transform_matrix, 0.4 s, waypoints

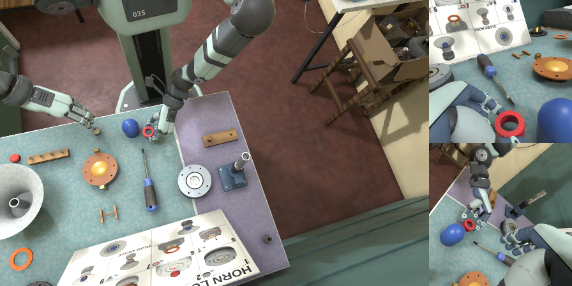R 336 -283 199, 0 0 -100, 48 88 0, 81, tips 13 -10 103, 18 89 104, 3 89 105, -11 90 102. L 371 -116 29, -12 -66 -75, -98 17 0, 19, tips 13 -17 105, 12 -59 105, 6 -37 53, -9 -34 48. Base. Camera 713 -121 807, -28 22 -93, 38 92 10
right matrix: -0.879 0.476 0.002 0.336 0.476 0.879 -0.002 -0.283 -0.002 -0.001 -1.000 0.199; gripper: 0.081; thumb: 0.013 -0.010 0.103; index: 0.018 0.089 0.104; middle: 0.003 0.089 0.105; ring: -0.011 0.090 0.102
left matrix: -0.129 -0.985 -0.116 0.371 -0.734 0.173 -0.657 -0.116 0.667 0.001 -0.745 0.029; gripper: 0.019; thumb: 0.013 -0.017 0.105; index: 0.012 -0.059 0.105; middle: 0.006 -0.037 0.053; ring: -0.009 -0.034 0.048
base: 0.000 0.000 0.000

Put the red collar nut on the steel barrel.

left matrix: -0.138 -0.983 -0.118 0.370 -0.726 0.182 -0.663 -0.115 0.674 -0.005 -0.739 0.057; gripper: 0.004; thumb: 0.014 -0.035 0.101; index: 0.015 -0.041 0.100; middle: 0.006 -0.038 0.053; ring: -0.009 -0.035 0.047
